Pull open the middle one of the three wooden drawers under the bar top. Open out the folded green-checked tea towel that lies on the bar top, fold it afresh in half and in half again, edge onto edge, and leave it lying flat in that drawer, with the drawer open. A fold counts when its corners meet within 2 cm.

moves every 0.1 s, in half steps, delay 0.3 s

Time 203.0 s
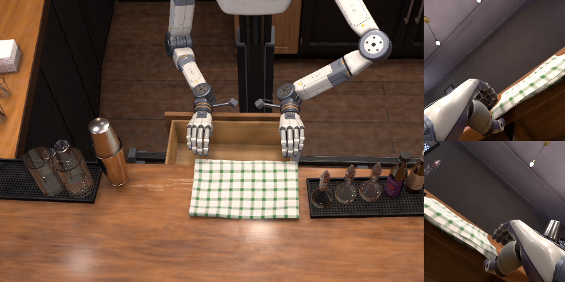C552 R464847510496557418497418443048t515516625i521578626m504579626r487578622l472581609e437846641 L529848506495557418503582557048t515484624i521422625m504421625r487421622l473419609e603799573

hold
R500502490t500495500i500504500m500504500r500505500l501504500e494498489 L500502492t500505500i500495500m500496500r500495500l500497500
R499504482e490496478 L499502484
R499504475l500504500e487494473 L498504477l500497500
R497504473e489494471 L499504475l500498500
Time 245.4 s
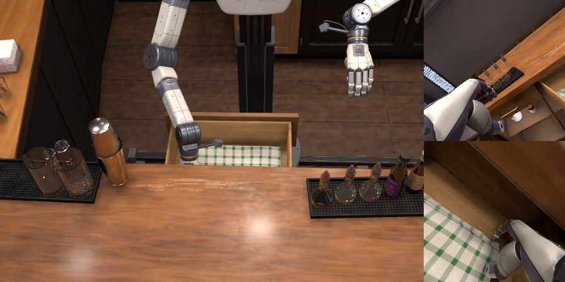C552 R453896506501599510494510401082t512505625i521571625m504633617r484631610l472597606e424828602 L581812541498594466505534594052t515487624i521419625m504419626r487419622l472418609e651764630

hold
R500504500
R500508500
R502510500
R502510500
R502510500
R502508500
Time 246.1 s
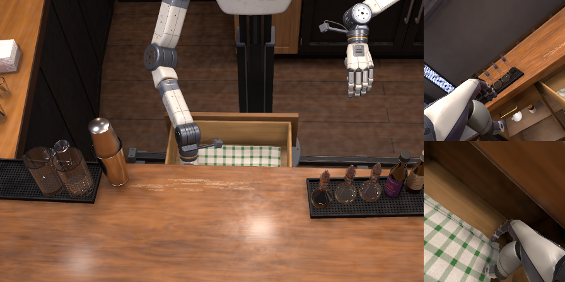C552 R453897506501599510494510401084t512505625i521571625m504636616r484631610l472597606e425828602 L581812541498594466505534594052t515487624i521419625m504419626r487419622l472418609e651764630

R501504504
R502504509
R500502512
R499502514
R499504514
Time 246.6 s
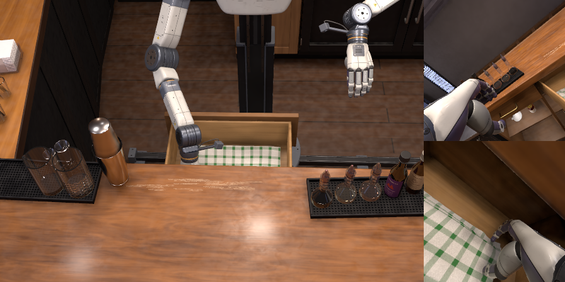C552 R453898507501600510494510401083t512505624i521571625m504636616r484631610l472597606e426828602 L581812541498594466505534594052t515487624i521419625m504419626r487419622l472418609e651764630

R500504512502500500500
R500502512
R500504512
hold
R499504504
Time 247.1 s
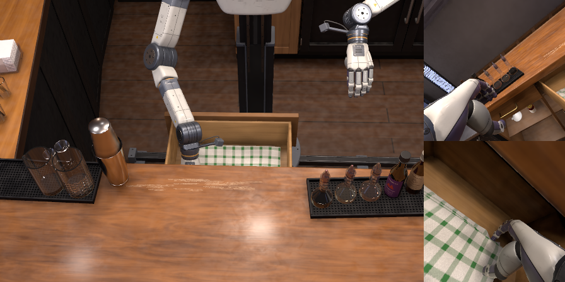C552 R453898510501599510494510401084t512505624i521571625m504636616r484631610l472598606e424829605 L581812542498594466505534594052t515487624i521419625m504419626r487419622l472418609e651764630

hold
Rl499503499
hold
R499504504l500503498
R500502508l499504498
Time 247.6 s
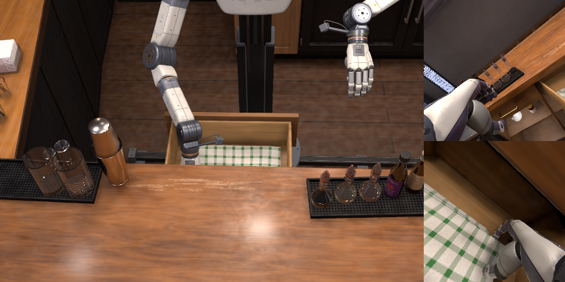C552 R453898511501599510494510401084t512505624i521571625m504636616r484631610l472598606e423830605 L581812542498594466505534594052t515487624i521419625m504419626r487419622l472418609e651764630

R500502510l499506497
R500500510l498507496
R500496508l499504498
R501494506l499503498
R499490504t500501500l499503498
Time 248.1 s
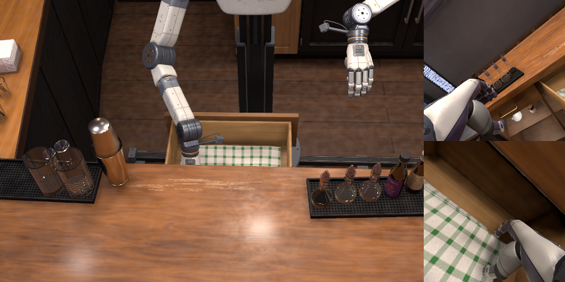C552 R453898513501599510494510401084t512505624i521571625m504636616r484631610l470606602e422830607 L581812541498594466505534594052t515487624i521419625m504419626r487419622l472418609e651764630

R499490504l499504497
R500490502
R500490502
hold
R502496500
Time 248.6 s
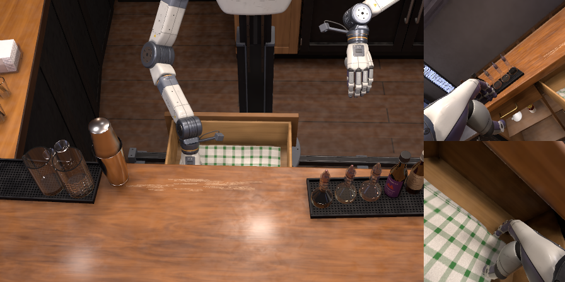C552 R453896514501599510494510401083t512506624i521571625m504636616r484631610l469610598e421830608 L581812541498594466505534594052t515487624i521419625m504419626r487419622l472418609e651764630

hold
hold
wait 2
R500496502
R500490502
R499488504
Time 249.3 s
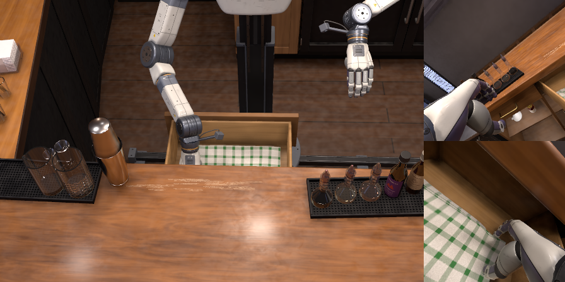C552 R454895514501599511494511401083t512506624i521571625m504636616r484631610l469610598e421830608 L581812541498594466505534594052t515487624i521419625m504419626r487419622l472418609e651764630

R499488506
R500490508
R500490508
R500492510e487496504
R500494510
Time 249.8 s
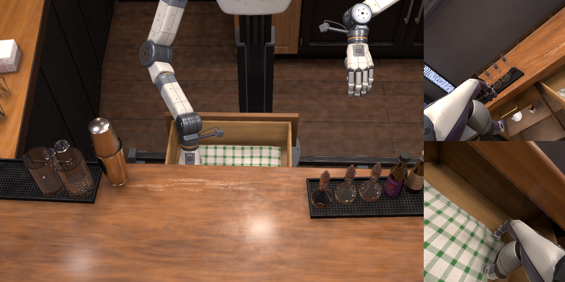C552 R454892515501599511494511401083t512506624i521571625m504636616r484631610l469611598e419830609 L581812541498594466505534594052t515487624i521419625m504419626r487419622l472418609e651764630

hold
hold
hold
hold
hold
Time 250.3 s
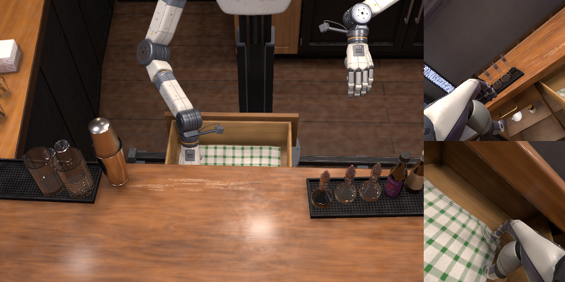C552 R454891517501599511494511401083t512506624i521571625m504636616r484631610l469611598e417829610 L581812541498594466505534594052t515487624i521419625m504419626r487419622l472418609e651764630

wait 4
R498502498
R496506497
R496508497
R497508495
R497506495
R497506495
hold
hold
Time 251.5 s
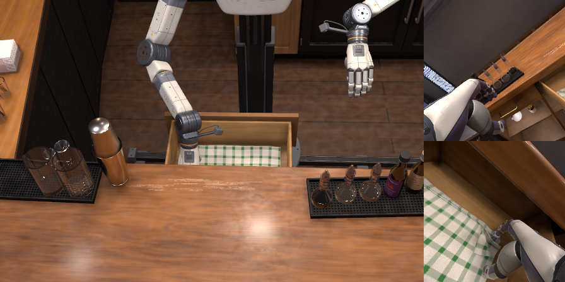C552 R453892516501599511494511401083t512506624i521571625m504636616r484631610l469611598e418829610 L581812541498594466505534594052t515487624i521419625m504419626r487419622l472418609e651764630

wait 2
Rt501507501
Rt501510501
Rt501510501
Rt501510500
Rt501510500
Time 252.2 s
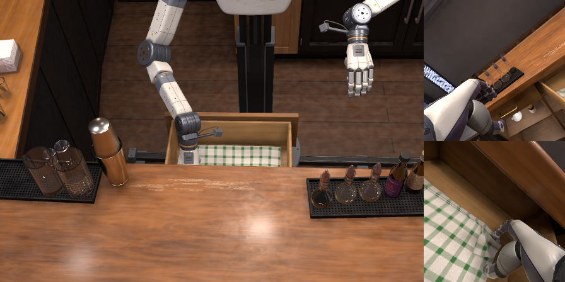C552 R453893516501599511494511401078t513511625i521571625m504636616r484631610l469611598e418829609 L581812541498594466505534594052t515487624i521419625m504419626r487419622l472418609e651764630

Rt501510500
Rt501510499
Rt501510499
Rt501508499
hold
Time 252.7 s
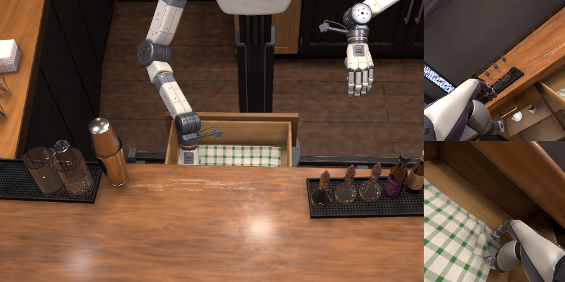C552 R453893516501599511494511401064t514524626i521571625m504636616r484631610l469611598e418829609 L581812541498594466505534594052t515487624i521419625m504419626r487419622l472418609e651764630

hold
hold
R501502496
R500502492
R500502488
R498502487
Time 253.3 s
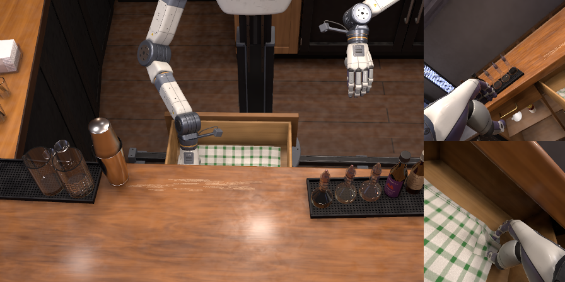C552 R453893516501599511494511401055t515534624i521571625m504636616r484631610l469611598e418829609 L581812541498594466505534594052t515487624i521419625m504419626r487419622l472418609e651764630

hold
hold
R500500500
hold
hold
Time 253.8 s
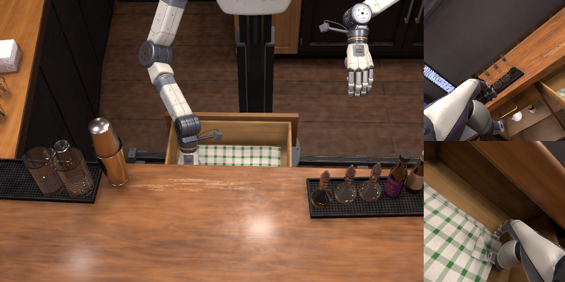C552 R452893514501599511494511401055t515534624i521571625m504636616r484631610l469611598e419829607 L581812541498594466505534594052t515487624i521419625m504419626r487419622l472418609e651764630

Rt501509498i501498501
Ri501495499
Rt501509498i501494499
Rt501508498i501495499
Rt502508498i500495499
Rt501507498i500495499
Ri499495499
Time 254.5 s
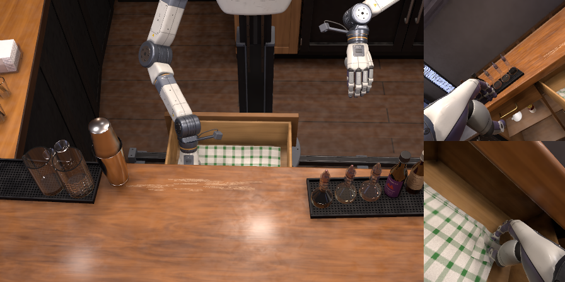C552 R452893514501599511494511401042t517544622i522565625m504636616r484631610l469611598e419829607 L581812541498594466505534594052t515487624i521419625m504419626r487419622l472418609e651764630

Ri499495498
Ri499495498
Rt501502499i500495498
hold
Ri500495498
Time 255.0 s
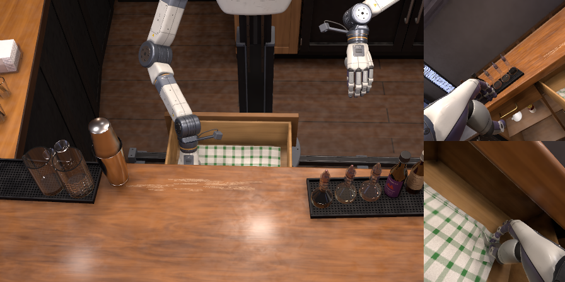C552 R452893513501599511494511401036t517548621i522561624m504636616r484631610l469611598e419829607 L581812541498594466505534594052t515487624i521419625m504419626r487419622l472418609e651764630

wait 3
R501504496
R500508492
R500510488i499495498
R502510488
R502508490
R502506492i500495498
R502502492
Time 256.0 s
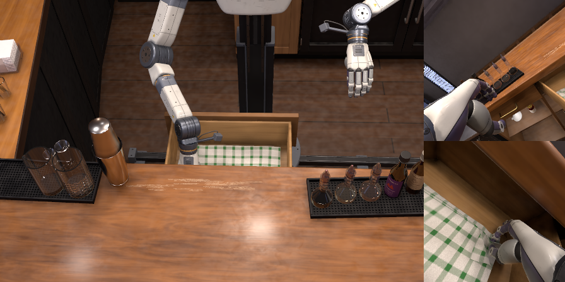C552 R452895512501599511494511401036t517548621i522560623m504636616r484631610l469611598e421829606 L581812541498594466505534594052t515487624i521419625m504419626r487419622l472418609e651764630

R502502492
R502502492
R502502492
hold
hold
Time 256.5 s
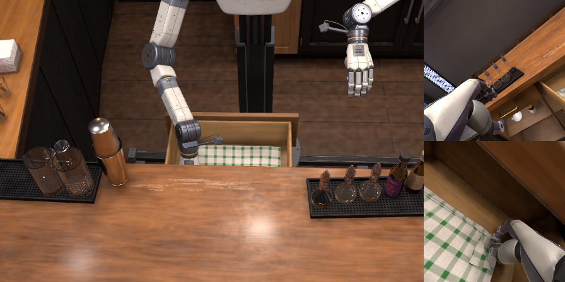C552 R453896510501599511494511401036t517547621i522560623m504636616r484631610l469611598e423828604 L581812541498594466505534594052t515487624i521419625m504419626r487419622l472418609e651764630

hold
R500500500
R500500498
R501500496
R501500494
R502500492
R503500493
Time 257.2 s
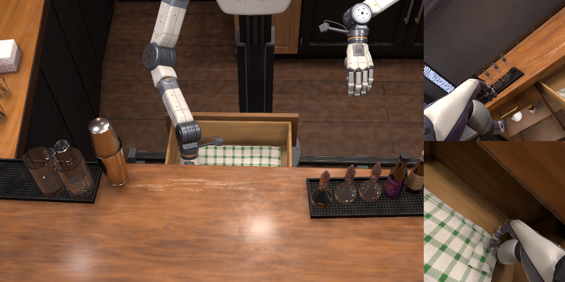C552 R453896509501599511494511401036t517547621i522560623m504636616r484631610l469611598e424828603 L581812541498594466505534594052t515487624i521419625m504419626r487419622l472418609e651764630

R501500494
R501500496
hold
hold
hold
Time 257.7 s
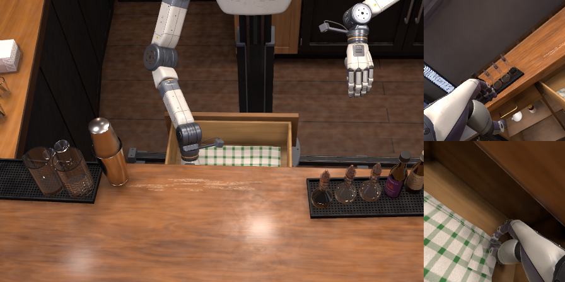C552 R453896507501599511494511401036t517547621i522560623m504636616r484631610l469611598e425828602 L581812541498594466505534594052t515487624i521419625m504419626r487419622l472418609e651764630

R501500496
R501502496
hold
hold
R500500500
hold
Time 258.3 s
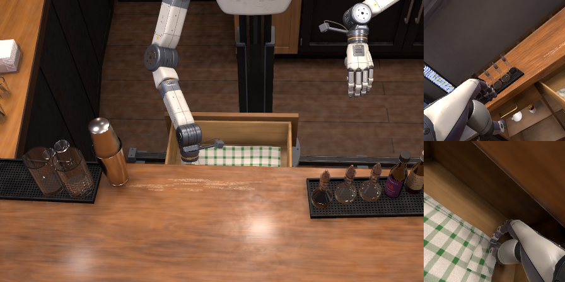C552 R453897506501599511494511401036t517547621i522560623m504636616r484631610l469611598e425828601 L581812541498594466505534594052t515487624i521419625m504419626r487419622l472418609e651764630

hold
Rt500501499i499505501m500495503r501495503l502497502
Rr502495503
Ri499505501m500495503r502495503l502497502
Rt500501499i499505501m500495503r501495503l501497502
Ri499505501m500495503r501495503
Ri500505501m500495503r500495503
Rt500501500i500505501m500494503r500495503
Ri500505501m500494503r500495503
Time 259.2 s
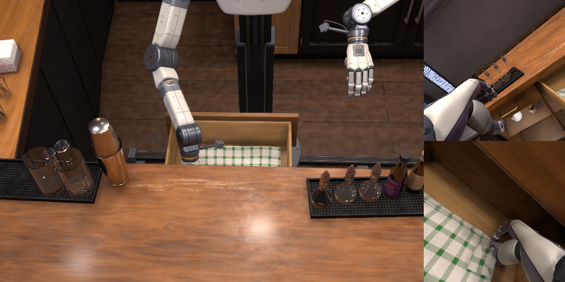C552 R454897506501599511494511401034t517549620i521567624m504629620r486624614l472605602e425828601 L581812541498594466505534594052t515487624i521419625m504419626r487419622l472418609e651764630

Ri500505501m500494503r500495502
Ri500505501m500495502r501495502
Ri500505500r501495502
Ri500504500r501495502
Ri500504500m500498500r500495502
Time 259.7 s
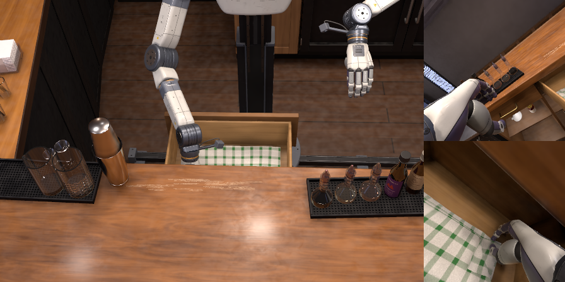C552 R454897506501599511494511401033t517550620i521575626m504621625r487616618l472604602e425828601 L581812541498594466505534594052t515487624i521419625m504419626r487419622l472418609e651764630

R500496500i500504500r500495502
R501490504i500504500
R502482509i500504500m500498500
R506478513i500504500
R510476520498506502500m500498501
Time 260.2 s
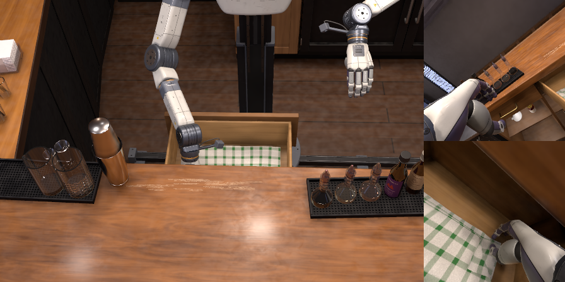C552 R454896506501599511494511401034t517550620i521581626m504617625r488609621l472604602e425828601 L581812541498594466505534594052t515487624i521419625m504419626r487419622l472418609e651764630

R521476528498514502500m500498500
R528480532496520499500
R531486530496524499500
R524492523498520502500m500498500
hold
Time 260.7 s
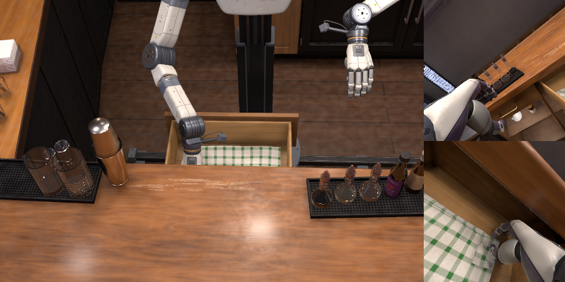C552 R457890511501600509488509401035t517550620i521586626m504614626r488607622l472604602e423830607 L581812541498594466505534594052t515487624i521419625m504419626r487419622l472418609e651764630

R502500500500502500500m500498500
Rm500498500
hold
Rt499494502m500498500
Rt500494502m500498500
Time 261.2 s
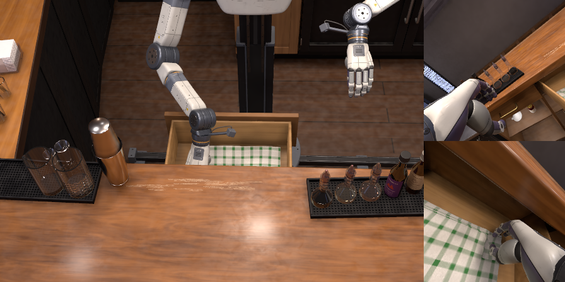C552 R461889515502600507477507403034t517550620i521586626m504611626r488607622l472604602e425832609 L581812541498594466505534594052t515487624i521419625m504419626r487419622l472418609e651764630

hold
Rt500495501m500498500
Rt500495501
Rt499495501
Rt499495501m500499500
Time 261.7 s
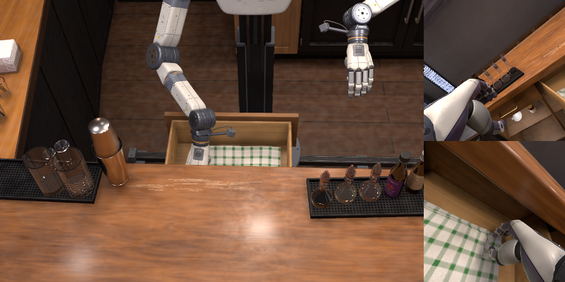C552 R461889515502600507477507403038t517544622i521586626m504608626r488607622l472604602e425832609 L581812541498594466505534594052t515487624i521419625m504419626r487419622l472418609e651764630

Rt499495501
Rt499495501
hold
Rt500497500
hold
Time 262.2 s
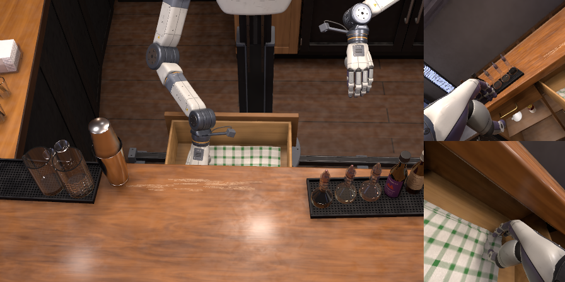C552 R461889515502600507477507403045t516536623i521586626m504607626r488607622l472604602e425832609 L581812541498594466505534594052t515487624i521419625m504419626r487419622l472418609e651764630

hold
R503500505496512501500
R506500511493524505500
R508502514491532506500
R508500512491534506500e527514509
R508504514491536506500
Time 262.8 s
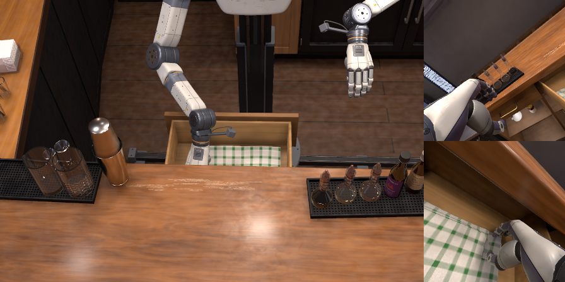C552 R461889515502600506474506404048t516533624i521586626m504607626r488607622l472604602e426833609 L581812541498594466505534594052t515487624i521419625m504419626r487419622l472418609e651764630

R506504511489536506500
R506506511489536506500
R506510511491534506500
R504518509493528505500
R503524507495520503500
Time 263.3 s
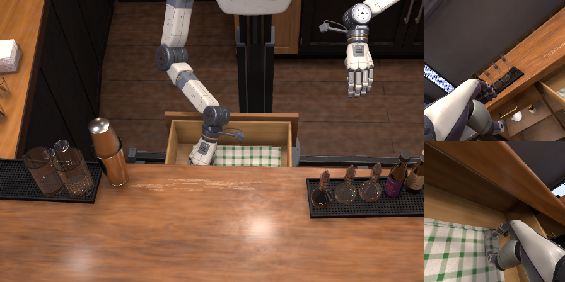C552 R463889518496600496444494418048t516533624i521586626m504607626r488607622l472604602e436838613 L581812541498594466505534594052t515487624i521419625m504419626r487419622l472418609e651764630

R502526502498510502500
R500522500
R498518500
R498514500
R496510497
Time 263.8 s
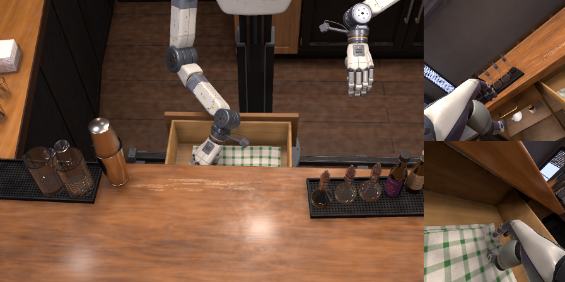C552 R463894520492599492429489430048t516533624i521586626m504607626r488607622l472604602e442839613 L581812541498594466505534594052t515487624i521419625m504419626r487419622l472418609e651764630

R495504493
R492500490
R492500490
R491500492
R491500492
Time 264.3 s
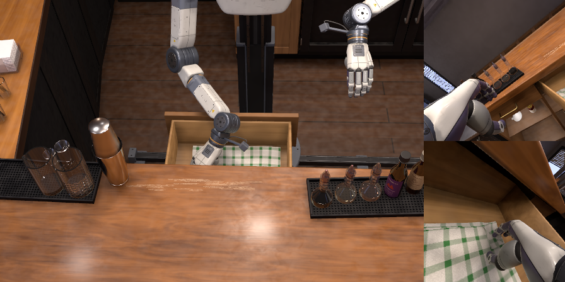C552 R463897519492599492430489430048t516533624i521586626m504607626r488607622l472604602e442839613 L581812541498594466505534594052t515487624i521419625m504419626r487419622l472418609e651764630

R492498490
R492498490
R491498492
R493498495
R496498497
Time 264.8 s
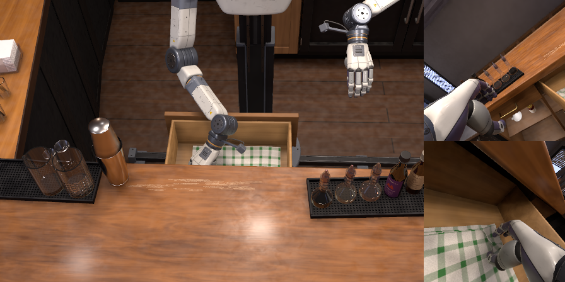C552 R460897517492599492430489430048t516533624i521586626m504607626r488607622l472604602e442838611 L581812541498594466505534594052t515487624i521419625m504419626r487419622l472418609e651764630

hold
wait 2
R498496498
R497492495
R497488495
R496488497
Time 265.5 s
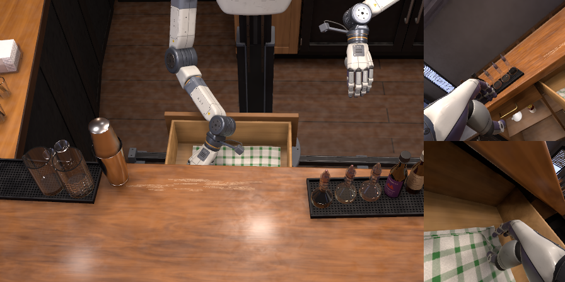C552 R459897516492599492430489430048t516533624i521586626m504607626r488607622l472604602e441838610 L581812541498594466505534594052t515487624i521419625m504419626r487419622l472418609e651764630

R496488497
R497488495
R497488495
R496490497
R498494500
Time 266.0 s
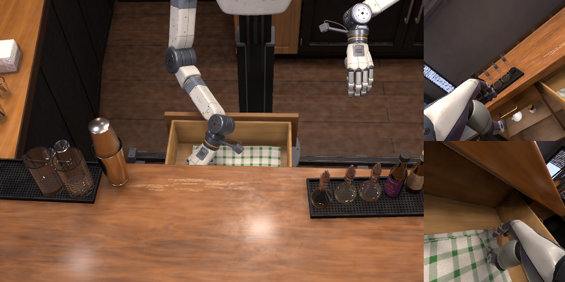C552 R458894515492599492430489430048t516533624i521586626m504607626r488607622l472604602e441837610 L581812541498594466505534594052t515487624i521419625m504419626r487419622l472418609e651764630

hold
hold
hold
R508502500502498498500e495496493
R515504497505494495500e498496491
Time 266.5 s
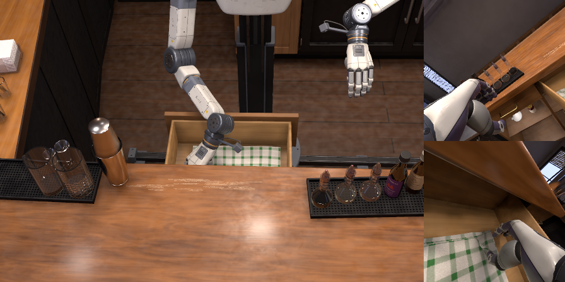C552 R458892514492599492430489430048t516533624i521586626m504607626r488607622l472604602e440837610 L581812541498594466505534594052t515487624i521419625m504419626r487419622l472418609e651764630

R513508496505494495500
R509516498
R503518496
R500518498
R500516498
R502514498
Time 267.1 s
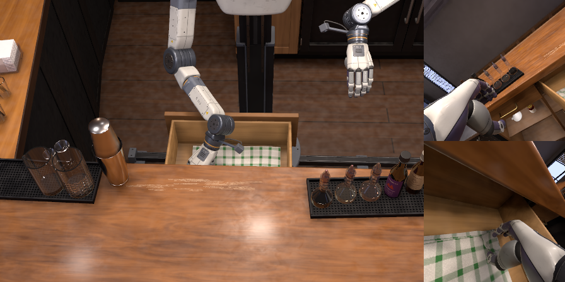C552 R460894514495600495432493427048t516533624i521586626m504607626r488607622l472604602e441837608 L581812541498594466505534594052t515487624i521419625m504419626r487419622l472418609e651764630

R500508500
hold
R500500500
hold
hold
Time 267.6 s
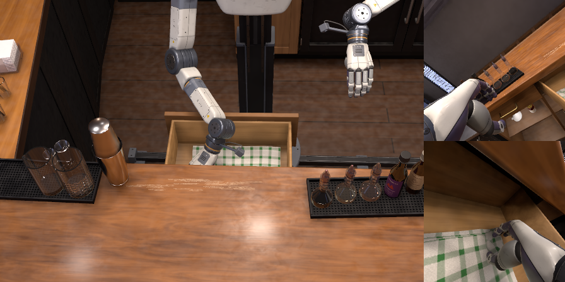C552 R460898513495600495432493427048t516533624i521586626m504607626r488607622l472604602e442837608 L581812541498594466505534594052t515487624i521419625m504419626r487419622l472418609e651764630

hold
Ri500506500
Ri500501500
Ri500501501
Ri500500501
Ri500501500
Ri500503500
Ri500503500
Ri500502500
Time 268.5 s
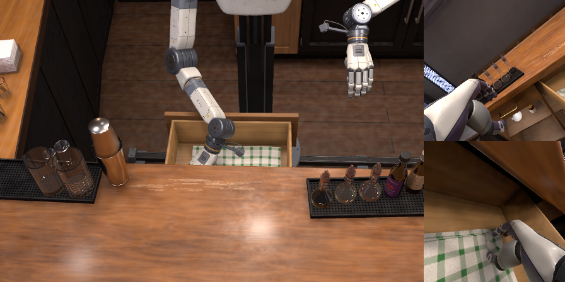C552 R460898513495600495432493427051t516533624i521591627m504607626r488607622l472604602e442837608 L581812541498594466505534594052t515487624i521419625m504419626r487419622l472418609e651764630

Ri500502500
Ri500502500
hold
Ri500502500
Ri500502500
R500498500i500502500
R502492500i500502500
R502486502i500503500
R503486505i500503499
R506488511500502502500i500505499
R508492520495504505500
R511496527493506507500i500503499
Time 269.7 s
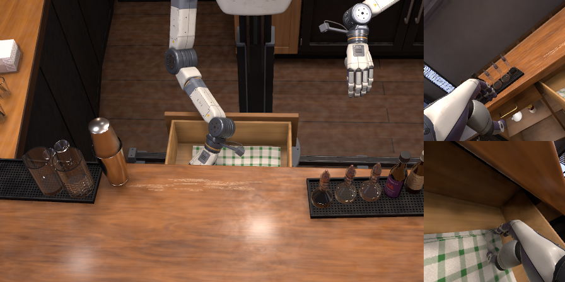C552 R460896514495600495432493427055t516533624i521598626m504607626r488607622l472604602e441837608 L581812541498594466505534594052t515487624i521419625m504419626r487419622l472418609e651764630

R511498529492504509500i500504499
R510502522493502507500
R506508513i500503499
R503508505i500503499
Ri500503499
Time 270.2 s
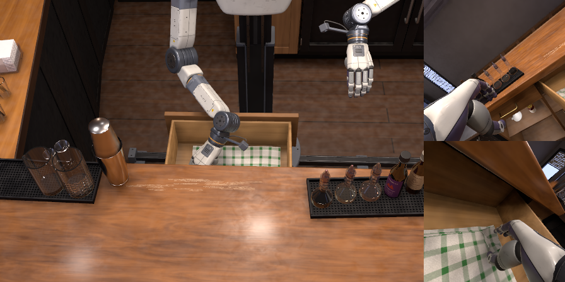C552 R463894519490599490430486430056t516533624i521601626m504607626r488607622l472604602e442839613 L581812541498594466505534594052t515487624i521419625m504419626r487419622l472418609e651764630

Ri500503499
Ri500503499
R500500500
R500502498
R504504491505500497500
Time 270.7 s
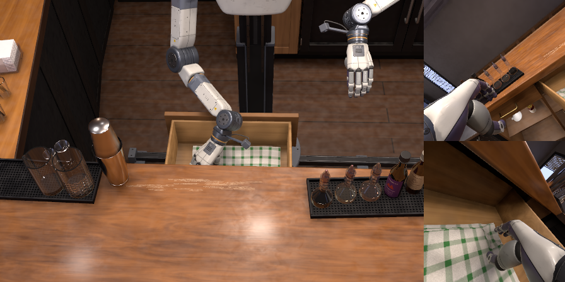C552 R463895520489599489430484431058t516533624i521605624m504607626r488607622l472604602e442840614 L581812541498594466505534594052t515487624i521419625m504419626r487419622l472418609e651764630

R507506485507500493500
R506508481
R500508478
R496506481
R493504484
R490502488
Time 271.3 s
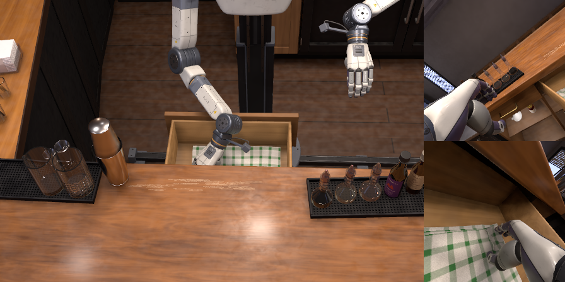C552 R464897517492599492429489430058t516533624i521606624m504607626r488607622l472604602e444839611 L581812541498594466505534594052t515487624i521419625m504419626r487419622l472418609e651764630

R490500490
R488500489
R490500490
R489498492
R491498494
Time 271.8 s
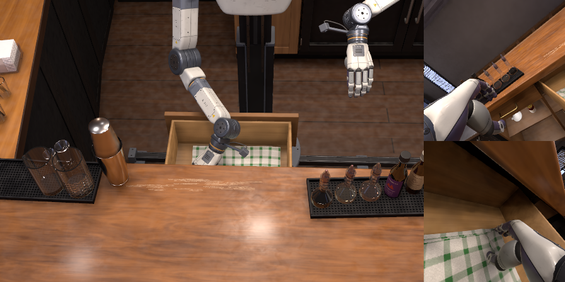C552 R462898513492599492429489430058t516533624i521606624m504607626r488607622l472604602e445837608 L581812541498594466505534594052t515487624i521419625m504419626r487419622l472418609e651764630

R493500497
R498500498
hold
hold
hold
